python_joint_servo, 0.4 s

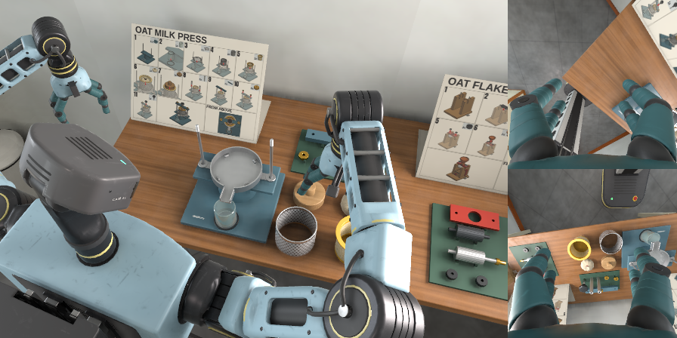R joints 13 133 11 112 -41 94 113, 341 -329 356, 0 0 -100, 0 100 0, 112, tips 19 -66 131, 19 66 131, -19 66 131, -19 -66 131. L joints 110 74 -85 111 -75 110 3, 402 329 271, 0 0 -100, 79 -62 0, 84, tips 18 50 131, 19 -50 131, -19 -50 131, -19 50 131. Torso joints 693. Base. Camera -166 -380 1083, 55 24 -80, 38 -92 -2
right.servo_j([0.221, 2.326, 0.191, 1.959, -0.717, 1.641, 1.979])
right.gripper.move(0.112)
right.move_thumb(0.019, -0.066, 0.131)
right.move_index(0.019, 0.066, 0.131)
right.move_middle(-0.019, 0.066, 0.131)
right.move_ring(-0.019, -0.066, 0.131)
left.servo_j([1.924, 1.283, -1.486, 1.941, -1.314, 1.928, 0.045])
left.gripper.move(0.084)
left.move_thumb(0.018, 0.050, 0.131)
left.move_index(0.019, -0.050, 0.131)
left.move_middle(-0.019, -0.050, 0.131)
left.move_ring(-0.019, 0.050, 0.131)
torso.move(0.693)
base.move(0.000, 0.000, 0.000)

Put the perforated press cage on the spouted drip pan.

right.servo_j([0.289, 2.234, 0.104, 1.963, -0.784, 1.655, 1.863])
left.servo_j([1.925, 1.282, -1.485, 1.941, -1.313, 1.929, 0.047])
left.gripper.move(0.083)
left.move_index(0.019, -0.050, 0.132)
